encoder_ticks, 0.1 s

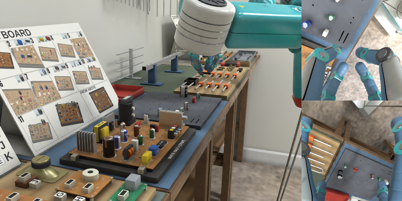R joints 107 17 -54 102 106 -105 21, 286 49 211, 0 0 -100, 0 100 0, 126, tips 0 -73 123, 72 0 123, 0 72 123, -72 0 123. L joints 51 83 -22 135 -74 106 -24, 317 329 136, 0 0 -100, 0 -100 0, 19, tips 0 17 123, 16 0 123, 0 -16 123, -17 0 123. Torso joints 333. Base. Camera -154 1114 296, 62 -74 -27, -77 -64 0
3264,2240,1431,3203,3249,854,2284,126,0,-73,123,72,0,123,0,72,123,-72,0,123,2627,2994,1803,3580,1208,3251,1771,19,0,17,123,16,0,123,0,-16,123,-17,0,123,333,0,0,2048

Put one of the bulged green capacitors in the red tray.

3261,2239,1429,3205,3247,855,2285,126,0,-73,123,72,0,123,0,72,123,-72,0,123,2645,3019,1758,3570,1204,3230,1780,20,0,17,123,16,0,123,0,-17,123,-17,0,123,335,0,0,2048
